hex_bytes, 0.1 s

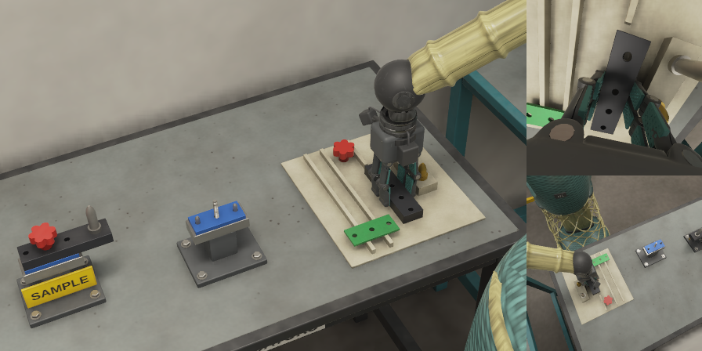R 179 1118 1173, 0 100 0, 92 0 39, 40. Camera 1996, -4 68 74, 100 5 0

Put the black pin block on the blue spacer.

7FC7AC77E8027FE870FFF
